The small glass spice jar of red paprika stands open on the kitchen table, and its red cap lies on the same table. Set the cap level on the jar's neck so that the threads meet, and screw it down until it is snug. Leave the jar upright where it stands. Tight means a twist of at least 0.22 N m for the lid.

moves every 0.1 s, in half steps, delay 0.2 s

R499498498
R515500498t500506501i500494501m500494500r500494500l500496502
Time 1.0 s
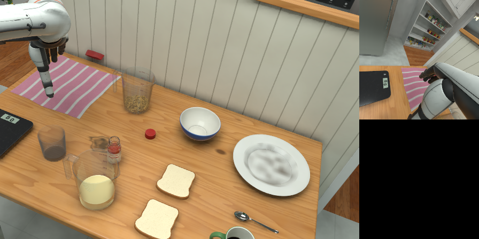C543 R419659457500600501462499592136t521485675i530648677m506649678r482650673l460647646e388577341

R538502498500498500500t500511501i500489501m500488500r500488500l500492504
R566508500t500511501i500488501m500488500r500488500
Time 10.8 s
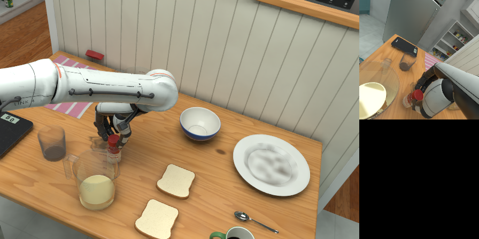C543 R475688425499600500421499562029t522540676i530591678m506591678r482586673l461589655e422592353

R497514499501570497500
R497512499501570497500
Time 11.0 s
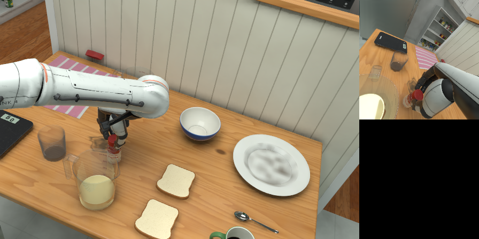C543 R474688425499600500446499584029t522541676i530591678m505591678r482586673l461589655e417587348

R497514499501572497500
R497514499501568497500
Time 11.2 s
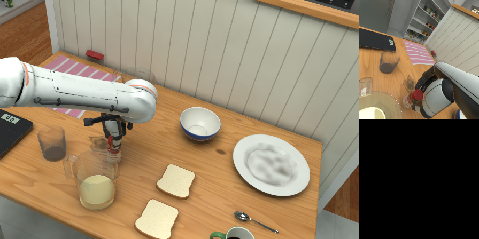C543 R474688425499600500470499595029t522541676i530591678m505591678r482586673l461589655e411584344

R497514499501568497500
R497514499499570498500
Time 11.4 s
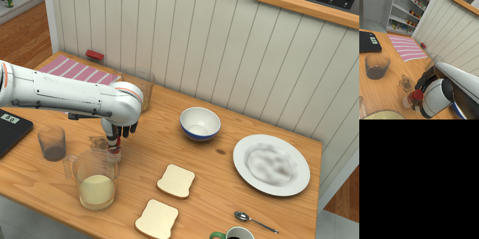C543 R473688425499600501497499600029t522541676i530591678m505591678r482586673l461589655e404580340

R499516498497564495500
R498516497496552493500
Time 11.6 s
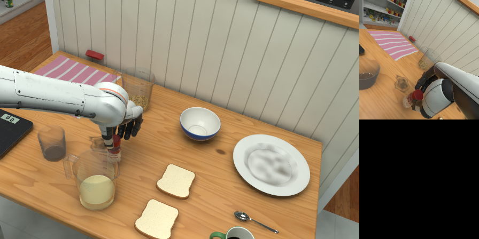C543 R473688425499600501522499598029t522541676i530591678m505591678r482586673l461589655e399578337

R499516494494540490500
R500518493491532489500
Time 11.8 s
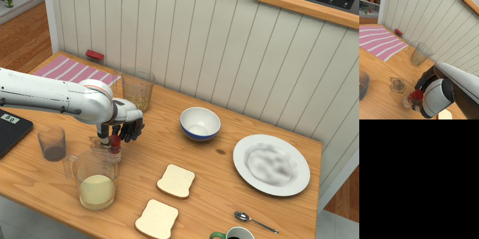C543 R473688425500600501546499589029t522541676i530591678m505592678r482586673l461589655e394577335

R499518494490530492500
R498520492489532493500
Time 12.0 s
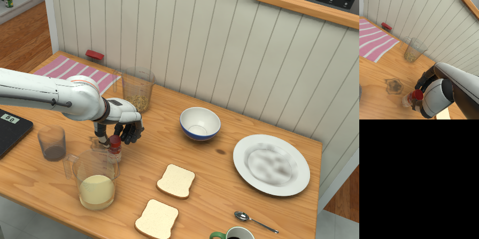C543 R473688425503600500559498581029t522541676i530591678m505592678r482586673l461589655e391576334

R498520492491542496500
R497520495497558502500
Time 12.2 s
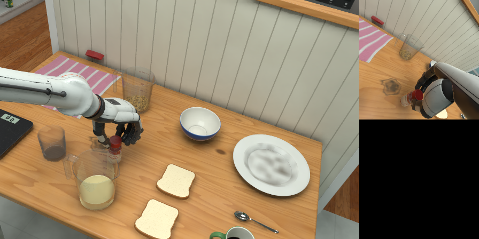C543 R473688425506600497567498574029t522541676i530591678m505592678r482586673l461589655e390576334

R497518502506580506500
R500516507513596506500
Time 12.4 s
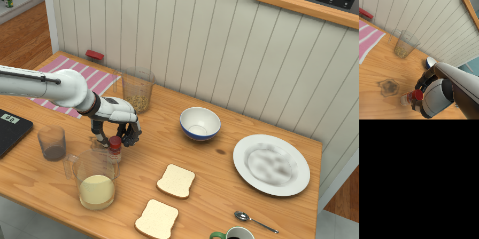C543 R473688425507600494577498563029t522541676i530591678m505592678r482586673l461589655e389576335

R502516503509590504500
R502518499503580501500
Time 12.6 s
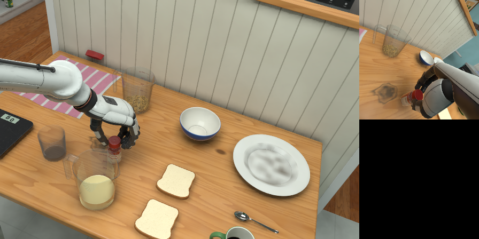C543 R472688426503600496592499539029t522541676i530591678m505592678r482586673l461589655e390576337

R501518497497572499500
R499518498496572500500
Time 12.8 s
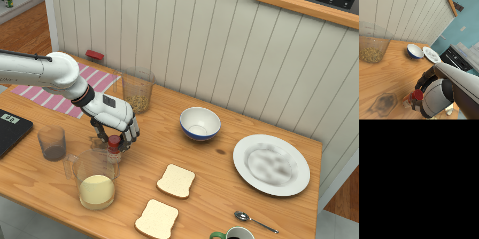C543 R472688427501600501600499506029t522541676i530591678m505592678r482586673l461589655e391578342

R499518498497570502500
R501518497498572504500
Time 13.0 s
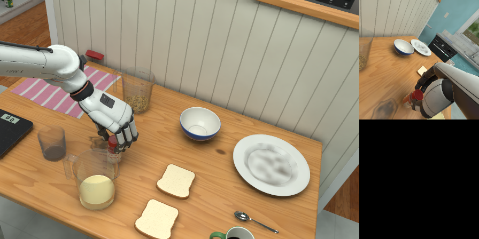C543 R473689428502600501598498479029t522541676i530591678m505592678r482586673l461589655e393579348

R500518496498570504500
R500518496497570502500
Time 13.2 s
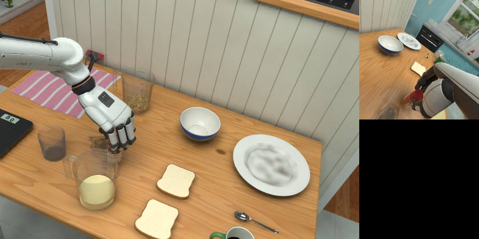C543 R473689428502600501589498454029t522541676i530591678m505592678r482586673l461589655e396582354

R498518497497572502500
R498518497499570503500
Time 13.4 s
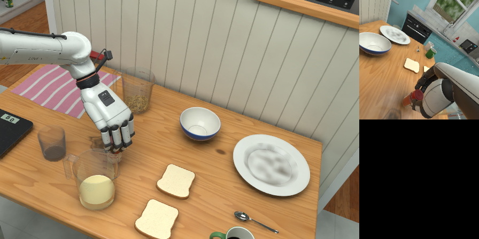C543 R473689428502600501578499437029t522541676i530591678m505592678r482586673l461589655e400586361

R499518494499572503500
R497518495499572503500
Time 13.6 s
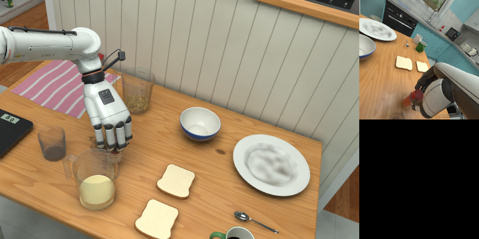C543 R474689429502600499554498416029t522541676i530591678m505592678r482586673l461589655e404591367

R498518497499570503500
R497516495500566504500
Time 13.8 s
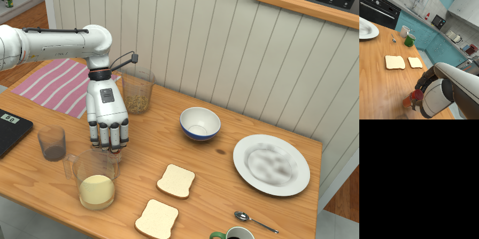C543 R474689428502600499529499404029t522541676i530591678m505592678r482586673l461589655e408596372

R497516495500560504500
R498516497499544503500
